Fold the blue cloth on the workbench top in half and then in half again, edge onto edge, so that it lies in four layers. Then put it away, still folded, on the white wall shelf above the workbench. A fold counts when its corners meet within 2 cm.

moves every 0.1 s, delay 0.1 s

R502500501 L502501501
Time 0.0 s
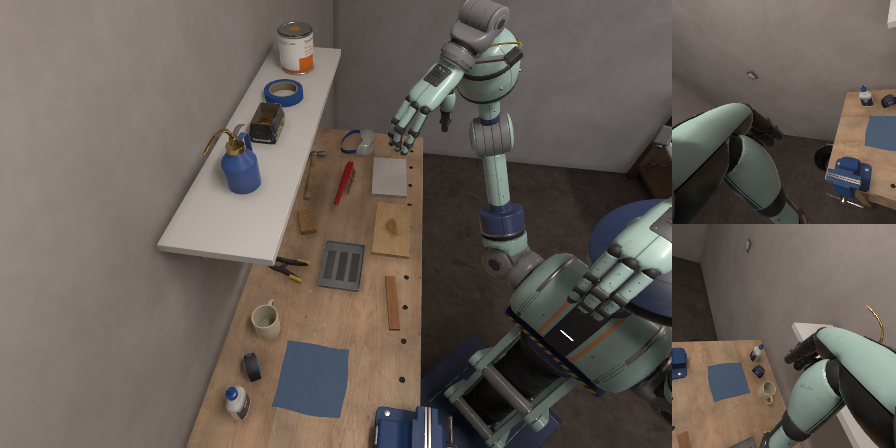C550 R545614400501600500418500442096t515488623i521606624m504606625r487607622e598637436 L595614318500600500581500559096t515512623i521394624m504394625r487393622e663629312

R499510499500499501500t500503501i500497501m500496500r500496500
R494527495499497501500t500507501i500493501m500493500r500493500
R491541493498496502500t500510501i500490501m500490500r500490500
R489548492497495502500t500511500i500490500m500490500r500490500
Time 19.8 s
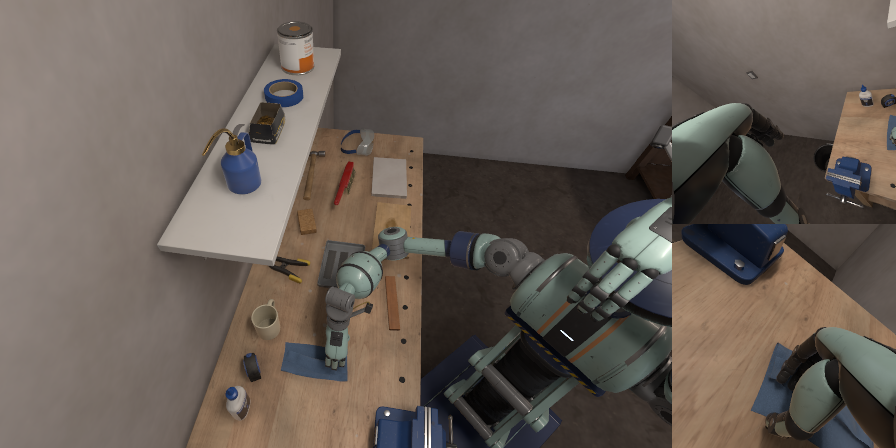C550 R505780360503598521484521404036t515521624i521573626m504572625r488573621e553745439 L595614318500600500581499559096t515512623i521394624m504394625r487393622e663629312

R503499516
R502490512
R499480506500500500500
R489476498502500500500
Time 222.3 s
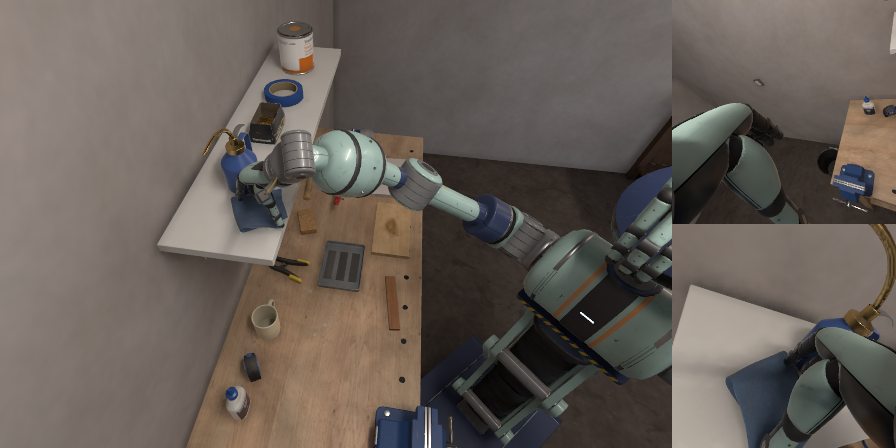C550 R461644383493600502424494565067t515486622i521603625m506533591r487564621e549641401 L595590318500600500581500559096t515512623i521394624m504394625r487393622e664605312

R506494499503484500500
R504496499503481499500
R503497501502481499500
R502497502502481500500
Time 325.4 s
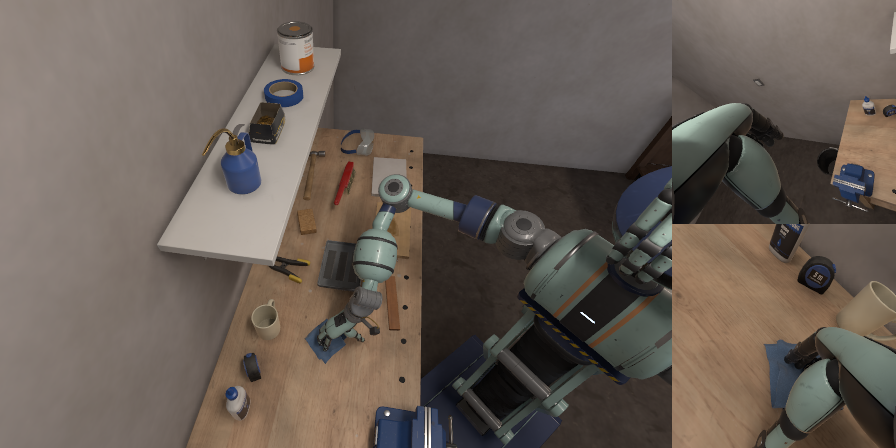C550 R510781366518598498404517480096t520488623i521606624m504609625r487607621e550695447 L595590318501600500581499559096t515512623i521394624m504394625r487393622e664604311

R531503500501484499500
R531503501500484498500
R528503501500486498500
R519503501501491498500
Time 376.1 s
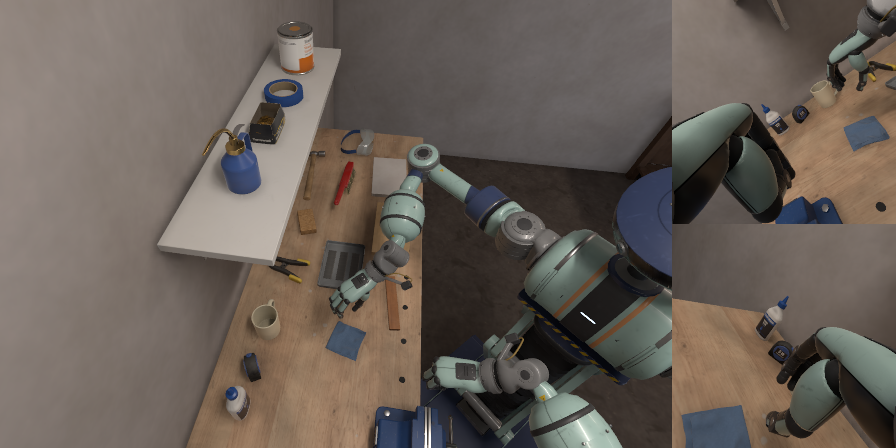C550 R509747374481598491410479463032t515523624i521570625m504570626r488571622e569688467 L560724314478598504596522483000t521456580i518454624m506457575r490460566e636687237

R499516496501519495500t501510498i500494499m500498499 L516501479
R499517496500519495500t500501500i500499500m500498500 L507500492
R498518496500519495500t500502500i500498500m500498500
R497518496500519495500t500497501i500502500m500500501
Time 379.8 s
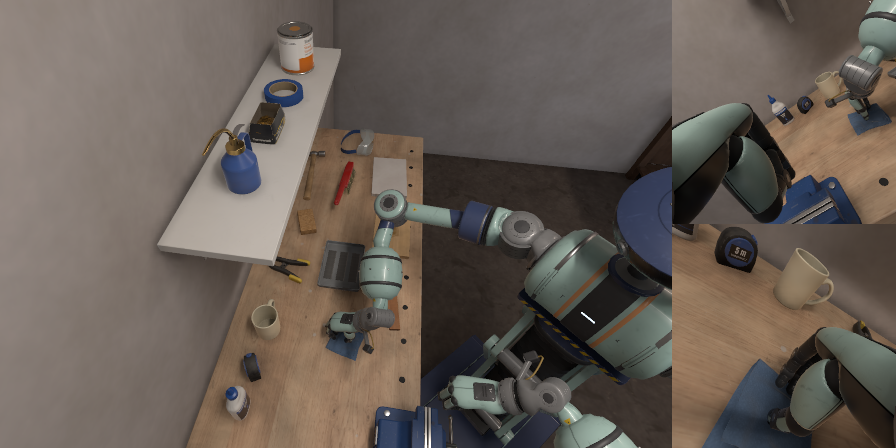C550 R504783371499600500408499540022t515527624i521565625m504564625r488564622e546704438 L564725308479598503596521484000t521456580i518454624m506457575r490460566e642688233

Ri500496500m500495500r500495500
Rt500505500i500496500m500495500r500495500
Rt500505500i500495500m500495500r500494500
Rt500505500i500495500m500495500r500494500
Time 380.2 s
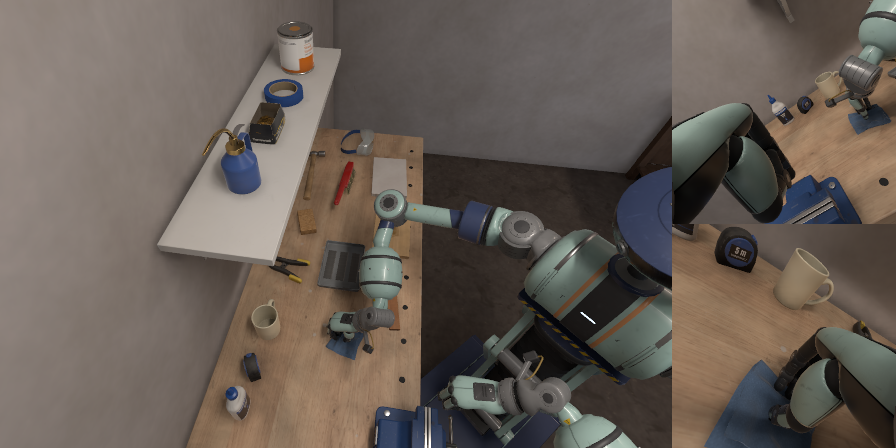C550 R504783371499600500408499540013t515531625i521560625m504558625r488557622e546704438 L564725308479598503596521484000t521456580i518454624m506457575r490460566e642688233

Rt500506500i500495500m500495500r500494500
Rt501506500i500495500m500495500r500494500
Rt501507500i500495500m500495500r500494500
Rt501503499i500494499m500494499r500495499
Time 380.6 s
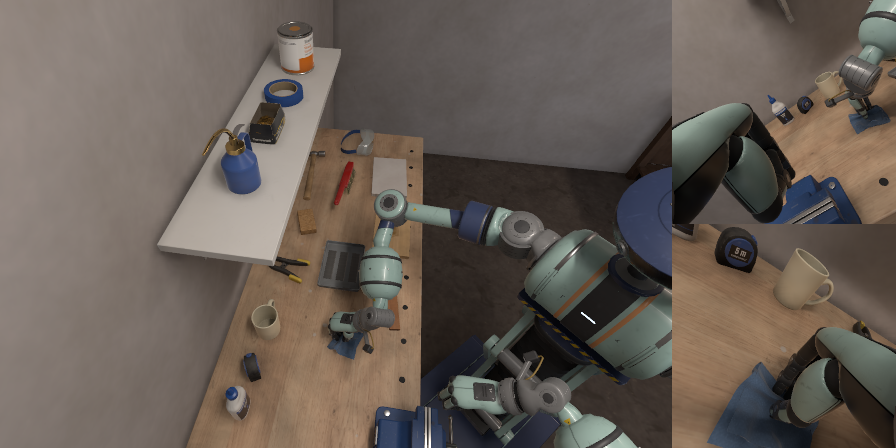C550 R504783371499600500408499540006t514533626i521555626m504554626r488550622e546704438 L564724308479598503596521484000t521456580i518454624m506457575r490460566e642688233

Ri500493499m500493499
Ri500493498
R502503501t500506499i500496499m500498499
Rt501514497i499495498m500497498
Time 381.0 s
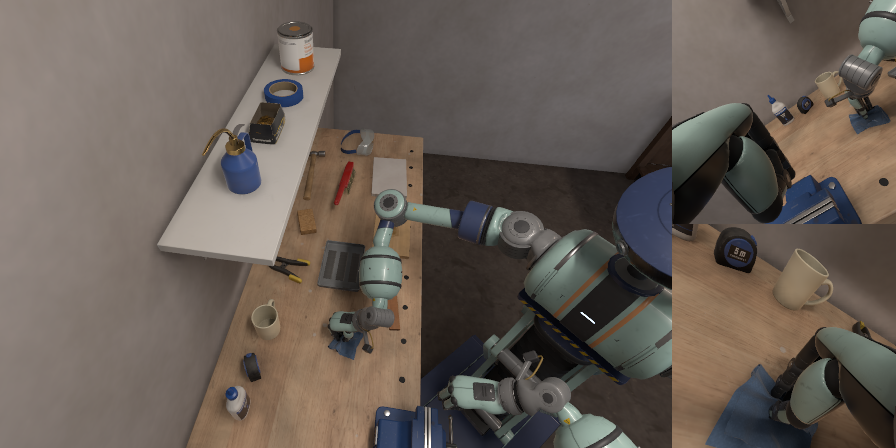C550 R504783371499600500408499540003t515532625i521550626m504550626r488547621e546704438 L564725308479598503596521484000t521456580i518454624m506457575r490460566e642688233

Rt502520494i499493497m501496497
Rt502522492i499490496m501494497
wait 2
R501496502
R501489501
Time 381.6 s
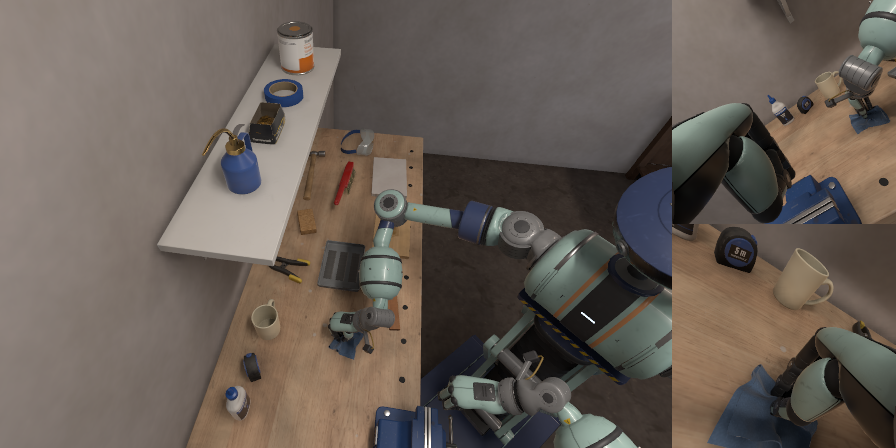C550 R504783371499600500408499540000t515536625i521551626m504550626r488547621e546704438 L564725308479598503596521484000t521456580i518454624m506457575r490460566e642688233

R501479501
R503472500500499501500
R504467500500497502500e497490497
R504467499501496502500e497490498
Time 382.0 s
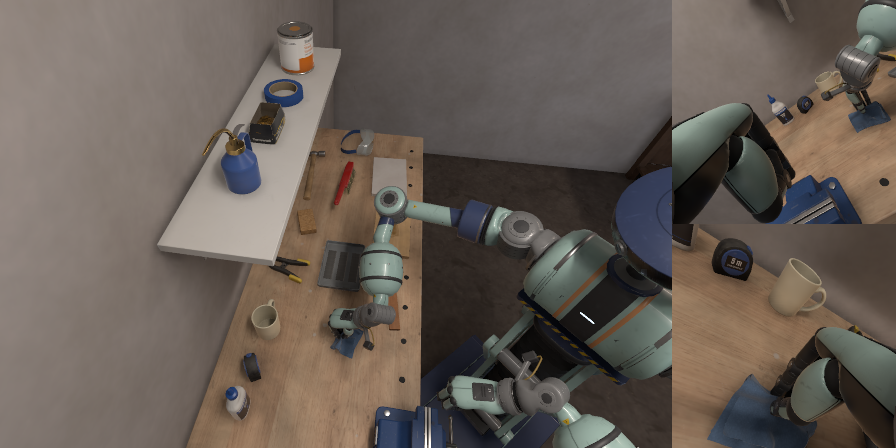C550 R505775371498600501408498539000t515536625i521550626m504550626r488547621e547700441 L564725308479598503596521484000t521456580i518454624m506457575r490460566e642688233

R504470499501496502500e497492497
R504476499501496502500e496494494
R503486500e496499493
Re495501491
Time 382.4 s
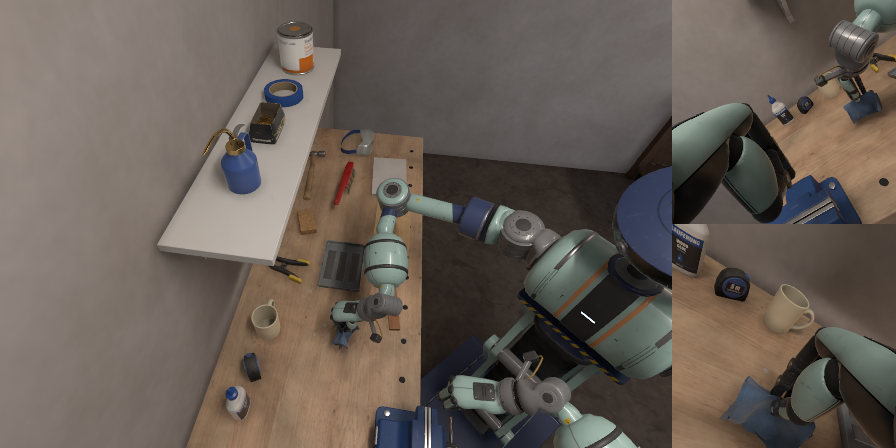C550 R506764370495600502406495533000t515536625i521551626m504550626r488547621e548697443 L564725308479598503596521484000t521456580i518454624m506457575r490460566e642688233

hold
hold
hold
hold
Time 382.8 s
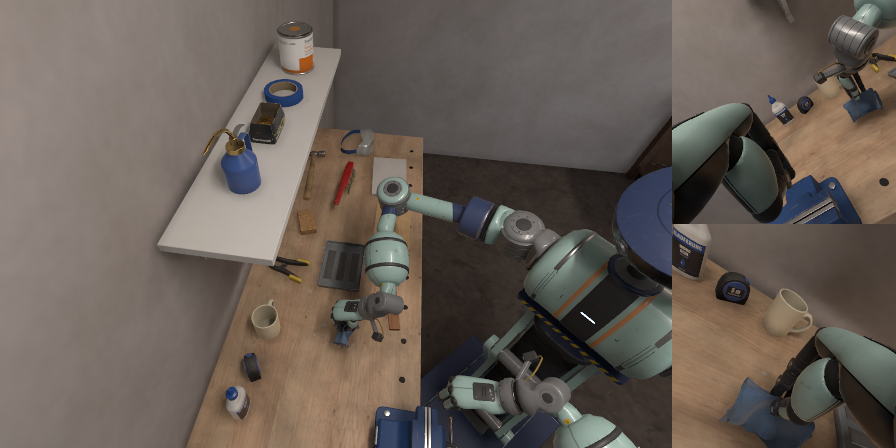C550 R506763370495600502406495533000t515536625i521551626m504550626r488547621e548696443 L564725308479598503596521484000t521456580i518454624m506457575r490460566e642688233

hold
hold
hold
hold
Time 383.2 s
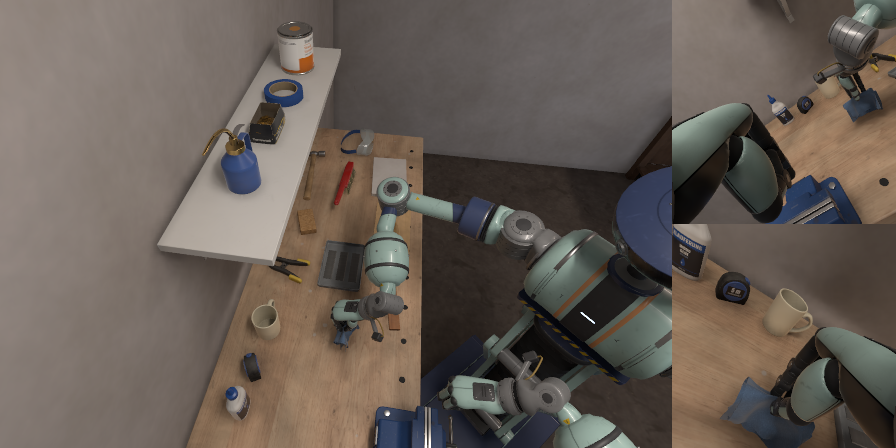C550 R506763370495600502406495533000t515536625i521551626m504550626r488547621e548696443 L564725308479598503596521484000t521456580i518454624m506457575r490460566e642688233

hold
hold
hold
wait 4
R499488500500498500500
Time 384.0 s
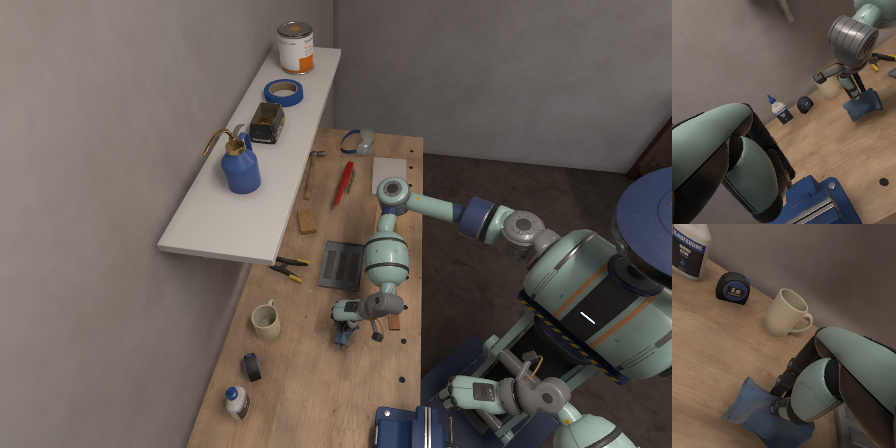C550 R506763370495600502406495533000t515536625i521551626m504550626r488547621e548696443 L564725308479598503596521484000t521456580i518454624m506457575r490460566e642688233

R497476499500496500500
R494465499500494499500
R492460499500492498500
R491455498499491498500
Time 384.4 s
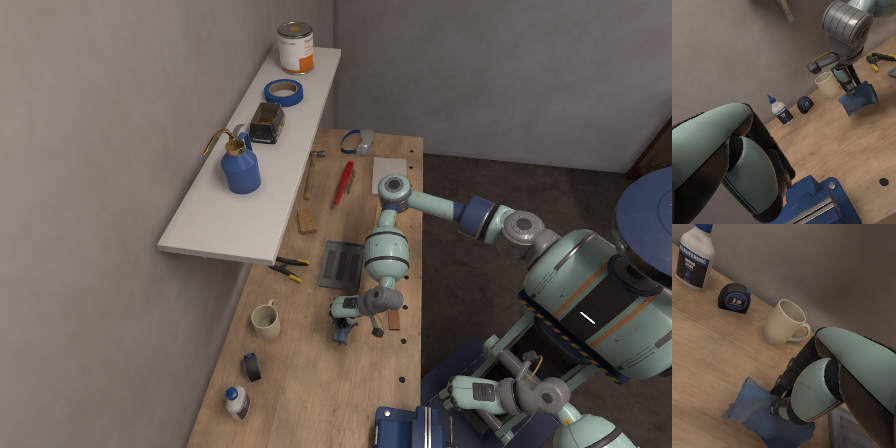C550 R504753369496600501404496527000t515536625i521551626m504550626r488547621e549692445 L564725308479598503596521484000t521456580i518454624m506457575r490460566e642688233

R491454498499492498500
R491452498500493498500
R492452498500494498500
R494452499500496498500
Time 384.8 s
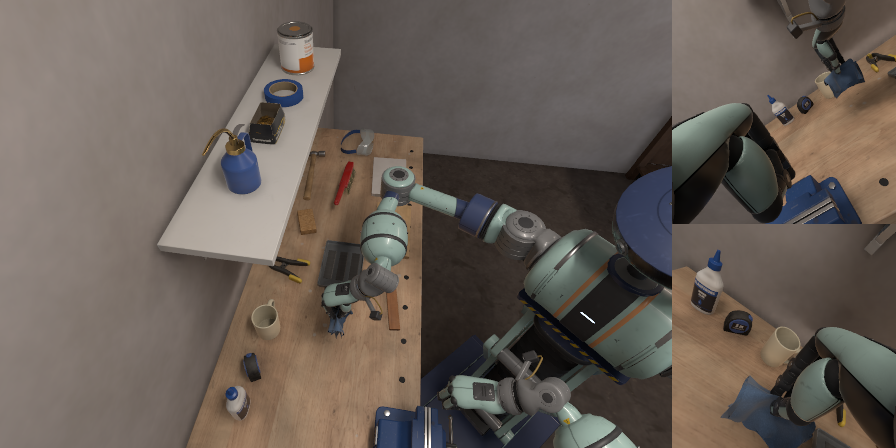C550 R500734368499600501401499516000t515536625i521551626m504550626r488547621e549688446 L564725308479598503596521484000t521456580i518454624m506457575r490460566e642688233

R495452499e491485484
R496452500500499499500
R496451500
R496452500500500499500
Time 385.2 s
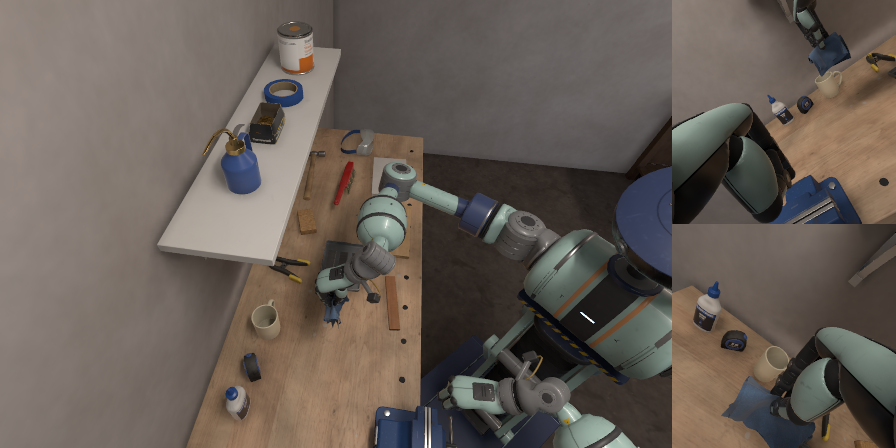C550 R497714368501600500401501513000t515536625i521551626m504550626r488547621e548682444 L564725308479598503596521484000t521456580i518454624m506457575r490460566e642688233

R497452500
R498451500500500501500
R499452500500500504500
R500452501500500507500
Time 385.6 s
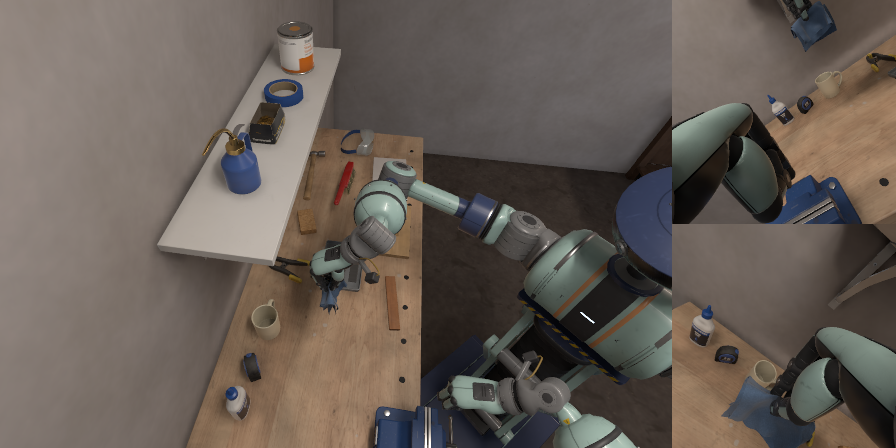C550 R495694367501600500401501513000t515536625i521551626m504550626r488547621e546676439 L564725308479598503596521484000t521456580i518454624m506457575r490460566e642688233

R502452501501500508500e494482481
R502451501501500509500e495479480
R502451501501500509500
R502452501501500509500
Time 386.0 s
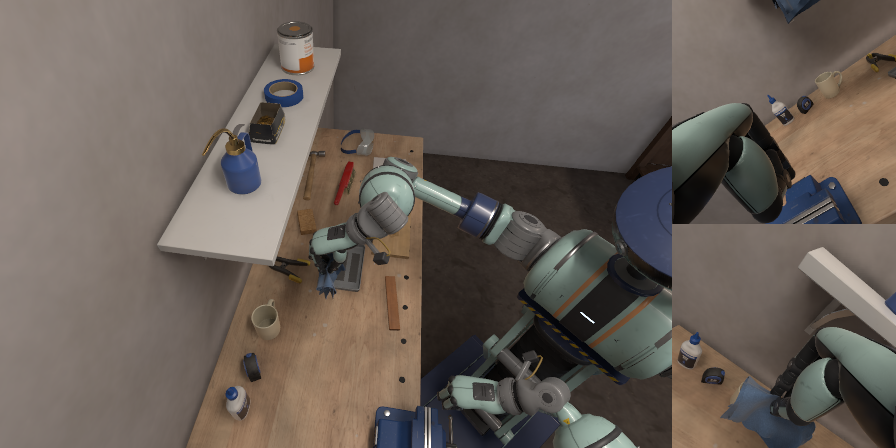C550 R495675367489599501401489513000t515536625i521551626m504550626r488547621e546668435 L564725308479598503596521484000t521456580i518454624m506457575r490460566e642688233

R502452501501500510500
R500452501502500510500
R498453501502500511500
R495455502501500512500e499482482
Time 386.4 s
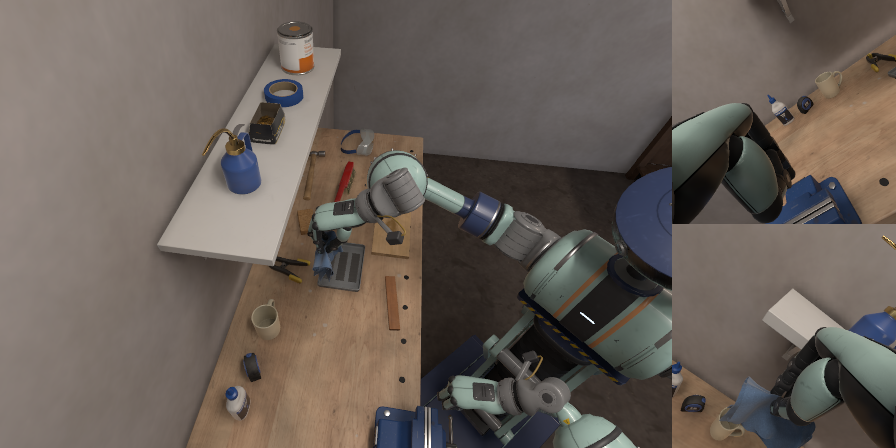C550 R494655368476597503404476512000t515536625i521551626m504550626r488547621e546661430 L564725308479598503596521484000t521456580i518454624m506457575r490460566e642688233

R493459502501500512500e500483484
R492464503501500511500e500486485
R494473502501500509500e499491486
R497485502
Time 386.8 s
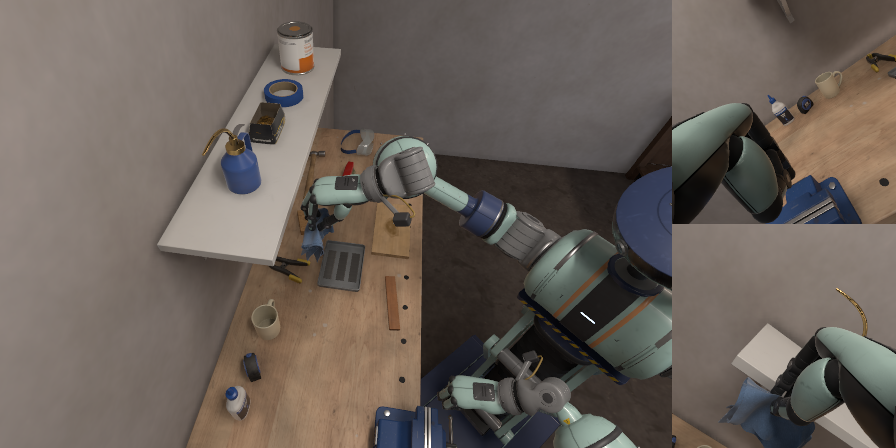C550 R490638368461592505409461512000t515536625i521551626m504551626r488547621e547655428 L564725308479598503596521484000t521456580i518454624m506457575r490460566e642688233

R500494501500500502500
R501499501500500501500
hold
hold
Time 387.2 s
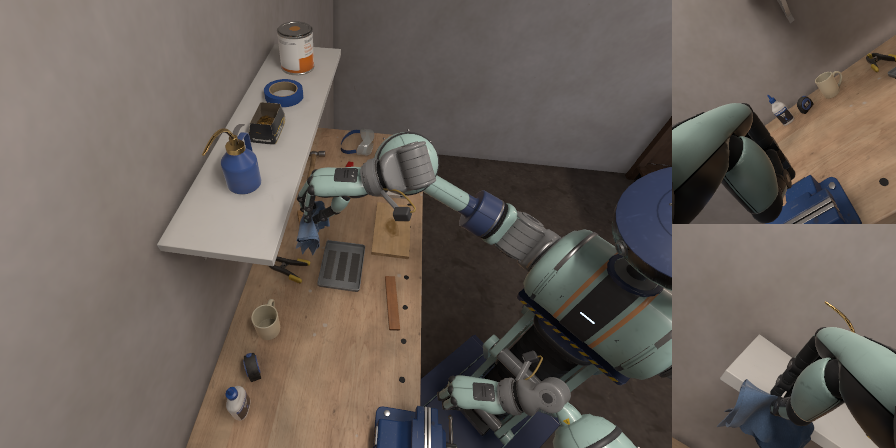C550 R489636368458591506410458511000t515536625i521551626m504551626r488547621e547654427 L564725308479598503596521484000t521456580i518454624m506457575r490460566e642688233

hold
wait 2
R494501502500500501500
R487502504500500502500
R482504506500500502500
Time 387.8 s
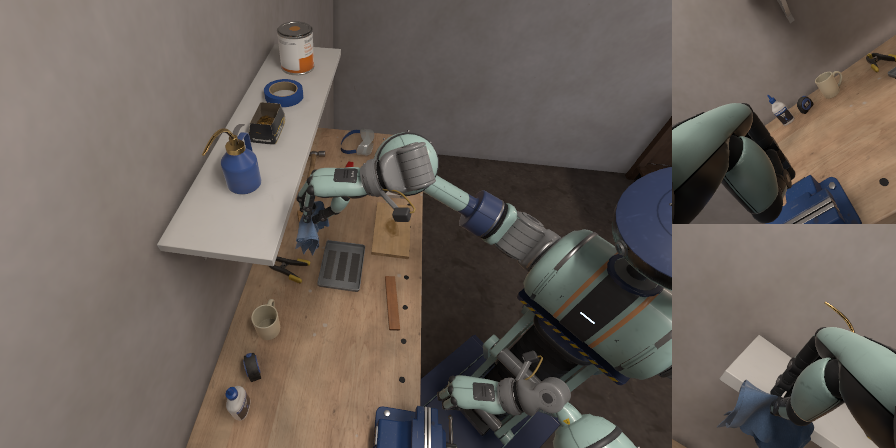C550 R487636369457590506411457512000t515536625i521551626m504551626r488547621e547655428 L564725308479598503596521484000t521456580i518454624m506457575r490460566e642688233

R481504506500500502500
R480504506500500503500
R481503505500500503500
R481503505500500502500
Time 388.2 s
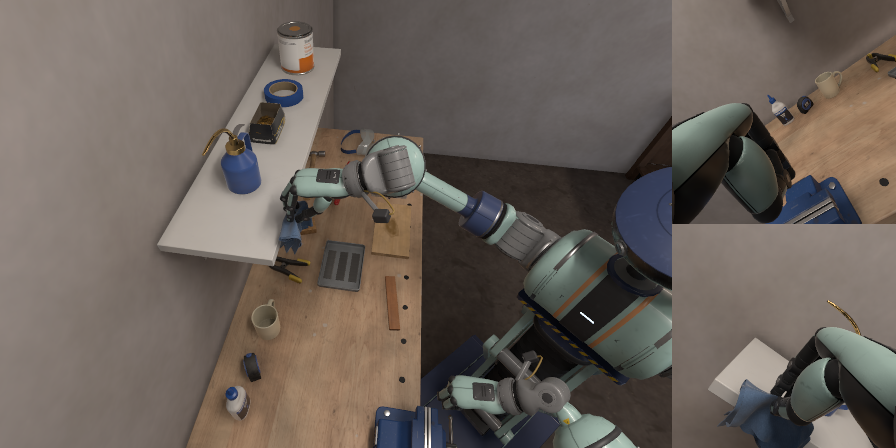C550 R478638371454589506412454511000t515536625i521551626m504551626r488547621e546658428 L564725308479598503596521484000t521456580i518454624m506457575r490460566e642688233

R481503505500500502500
R480503505500500502500
R480503505500500502500
R481503505500500502500
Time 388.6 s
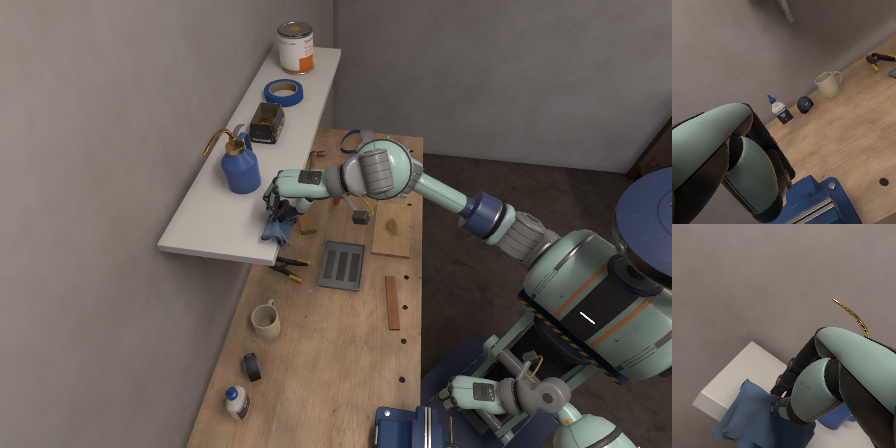C550 R469640372452588506413452511000t515536625i521551626m504551626r488547621e545659428 L564725308479598503596521484000t521456580i518454624m506457575r490460566e642688233

R481502505
R481502505500500501500
R481502505e495498484
R481502504500500501500e495496482
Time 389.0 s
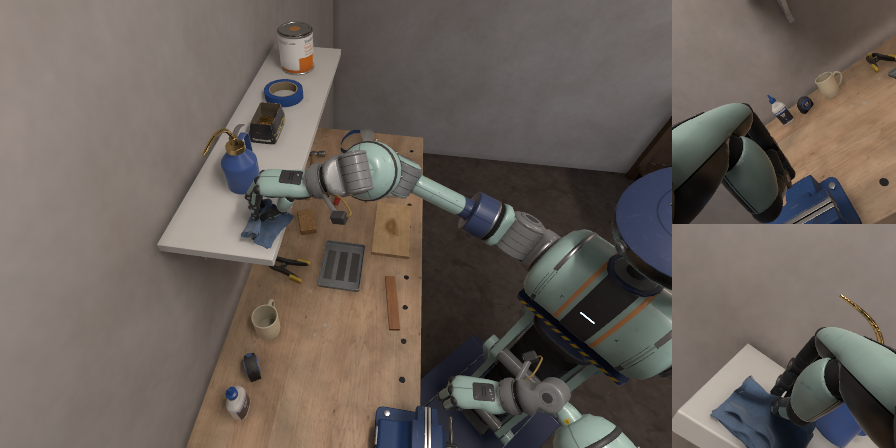C550 R460641374451587506414451511000t515536625i521551626m504551626r488547621e544660426 L564725308479598503596521484000t521456580i518454624m506457575r490460566e642688233

R481501504
R483502504
R485501504
R492500503500500501500
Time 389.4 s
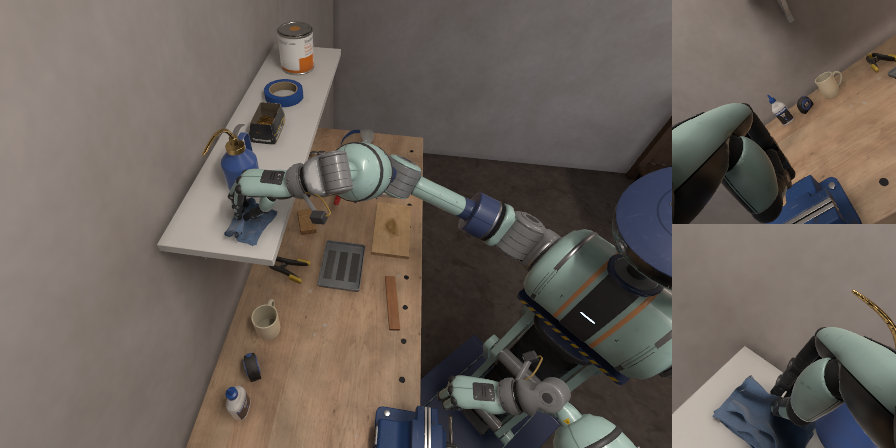C550 R452642376451587507414450511000t515536625i521551626m504551626r488547621e544659423 L564725308479598503596521484000t521456580i518454624m506457575r490460566e642688233

hold
hold
hold
hold
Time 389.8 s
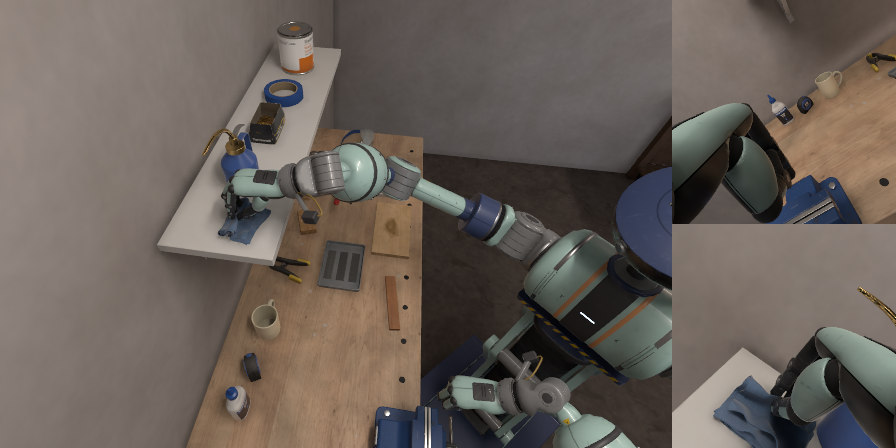C550 R450642376450586507414450511000t515536625i521551626m504551626r488547621e544659423 L564725308479598503596521484000t521456580i518454624m506457575r490460566e642688233

hold
R503499500
hold
hold
hold
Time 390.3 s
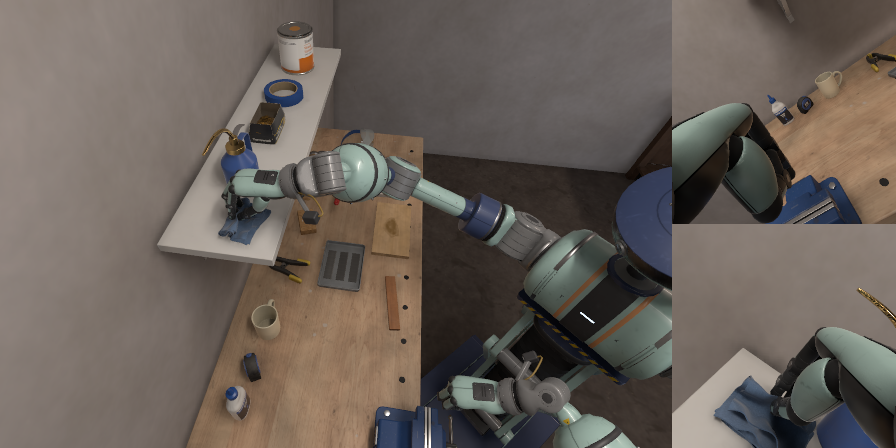C550 R450642376450586507414450511000t515536625i521551626m504551626r488547621e544659423 L564725308479598503596521484000t521456580i518454624m506457575r490460566e642688233

R500501501
R498502502500500501500
R497503502500500502500
R497503502500500502500
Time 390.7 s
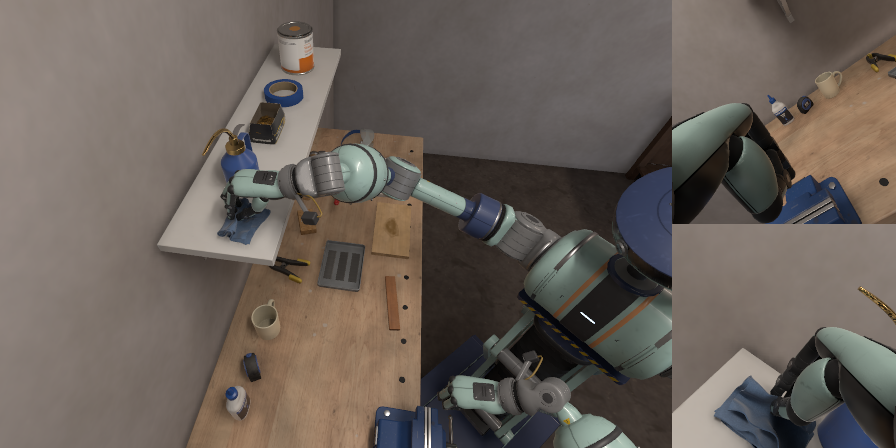C550 R449643376449586507415448511000t515536625i521551626m504551626r488547621e543660423 L564725308479598503596521484000t521456580i518454624m506457575r490460566e642688233

R497503502500500502500
R497503502
hold
hold
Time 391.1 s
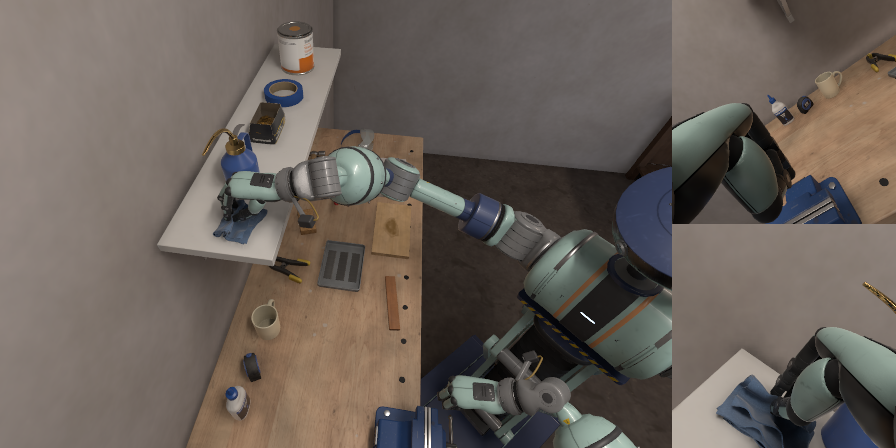C550 R447644376448585507416447511000t515536625i521551626m504551626r488547621e543661424 L564725308479598503596521484000t521456580i518454624m506457575r490460566e642688233

hold
Ri499503501m500504500r500504500
hold
Ri499503501m501504500
Ri499503501m501504500r501504500
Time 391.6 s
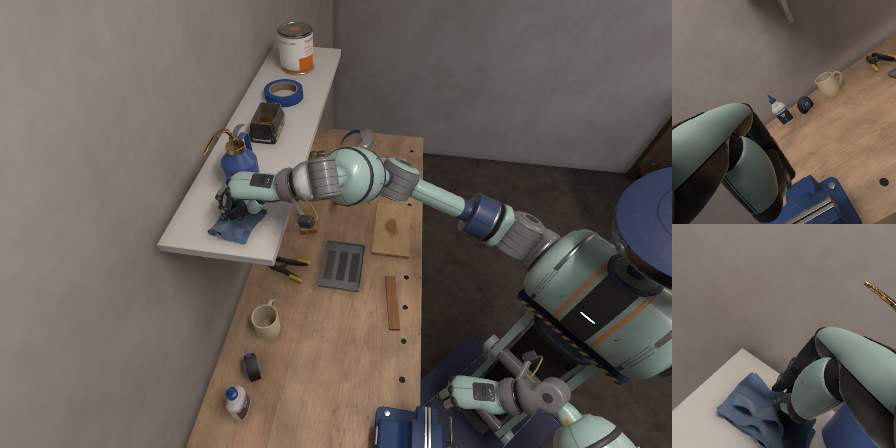C550 R447644376447585507416447511000t516546622i521558628m504557627r488551621e543661424 L564725308479598503596521484000t521456580i518454624m506457575r490460566e642688233

Ri499503501m500504500
Ri500503501m500504500r501504500
Ri500503501m500504500r500504500
Ri500503500m500504499
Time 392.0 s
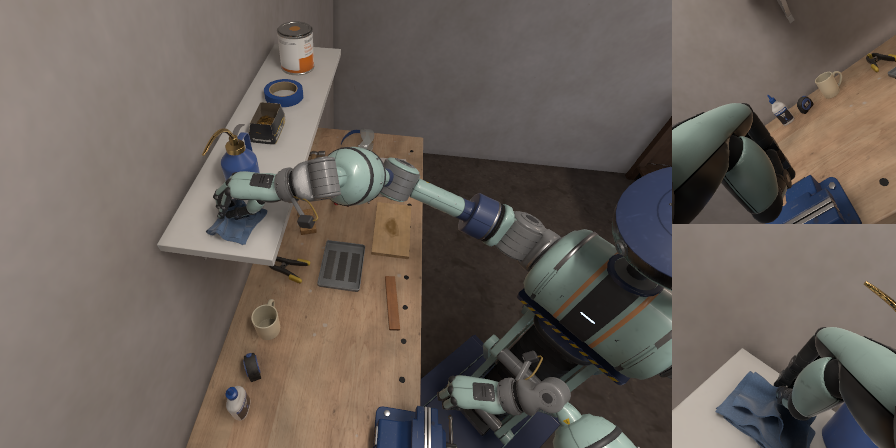C550 R447644376447585507416447511000t516553619i520565629m505563627r489555621e543661424 L564725308479598503596521484000t521456580i518454624m506457575r490460566e642688233

Ri500503500m500504499r500503500
Ri500504500m500504499r500503500
Rm500504499r500503500
Rm500504499r500503500
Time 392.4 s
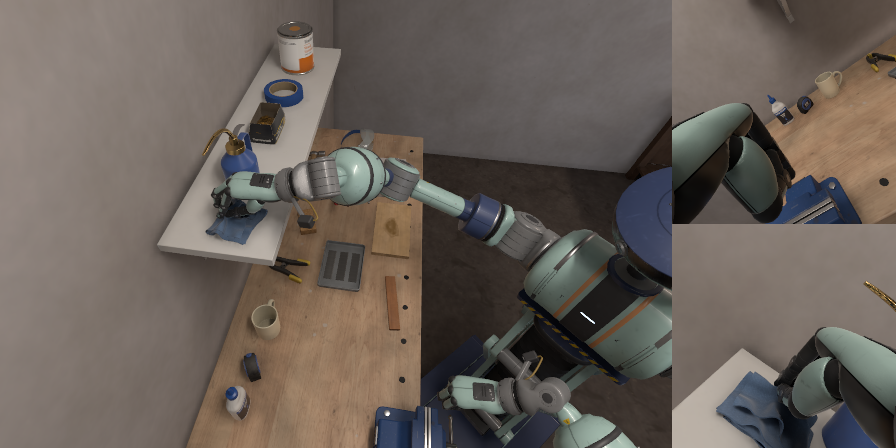C550 R447644376447585507416447511000t516554618i520566629m505568626r489559621e543661424 L564725308479598503596521484000t521456580i518454624m506457575r490460566e642688233

Rm500504499r500504500
Rt498487506m500504500r500504500
Rt498486505m500505500r500504500
Rt499487504m500505501r500505500
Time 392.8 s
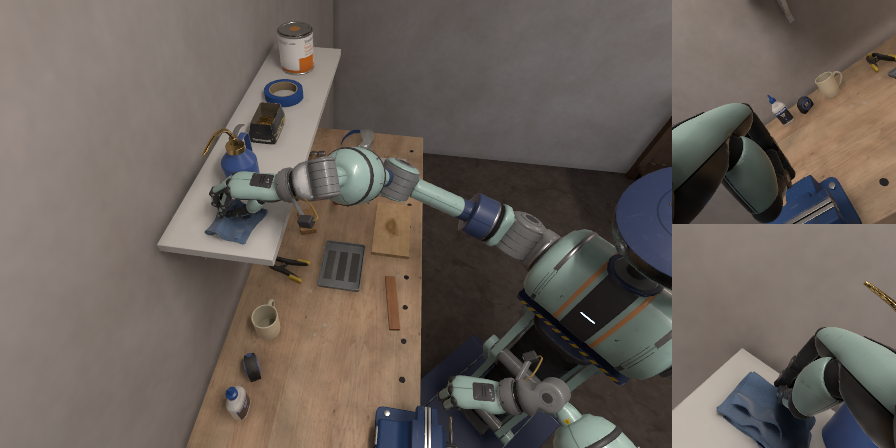C550 R447644376447585507416447511009t515545622i520565629m504573625r489564621e543661424 L564725308479598503596521484000t521456580i518454624m506457575r490460566e642688233

Rt499491501i500504500m500505500r500505500
Rt499492501r499505501
Rt499494501r499506501
Ri500504501r499505500
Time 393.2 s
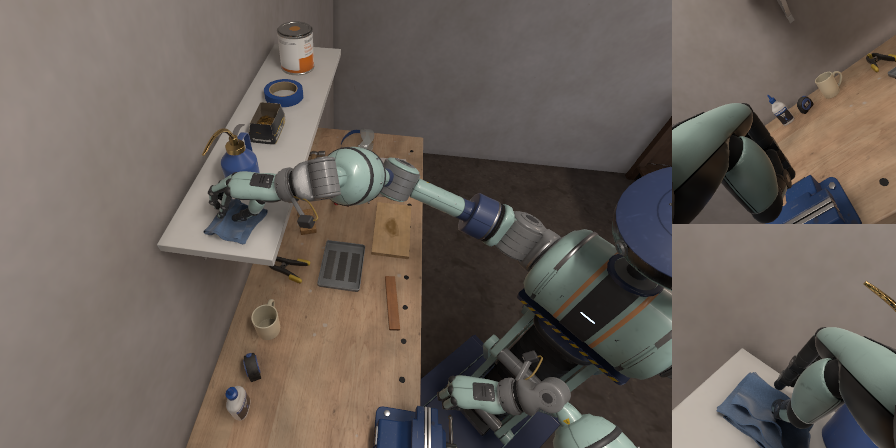C550 R447644376447585507416447511021t514535624i520565629m504578625r488570622e543661424 L564725308479598503596521484000t521456580i518454624m506457575r490460566e642688233

Rr500505500
Rr500505500
Ri500503500r500505500
Ri500503500r500503500
